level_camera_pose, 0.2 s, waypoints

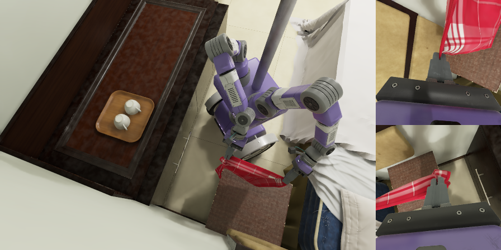R 102 1042 255, -29 79 -54, -87 2 50, 2. L 362 1077 142, -59 58 -56, 20 78 60, 2. Camera 1478, -8 93 37, 100 8 0
R526760314471579446413502550002 L591769286441558444520578560002

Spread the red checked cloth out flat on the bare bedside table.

R538768311481579442405501532000 L607771286458564436525576559000
